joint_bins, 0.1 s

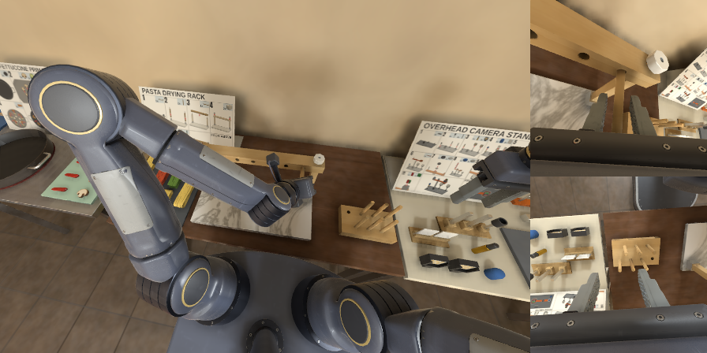R joints -16 -13 -25 97 -25 92 -10, 293 -391 369, 0 0 -100, 0 100 0, 52. L joints -8 30 51 136 69 -52 152, 368 -53 240, 71 -37 -61, 0 -86 52, 30. Torso joints 530. Base. Camera 42 10 731, 55 9 -83, 16 -99 0

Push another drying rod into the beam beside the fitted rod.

128 128 128 128 128 128 128 120 119 124 116 128 128 134 131 69 128 128 128 128
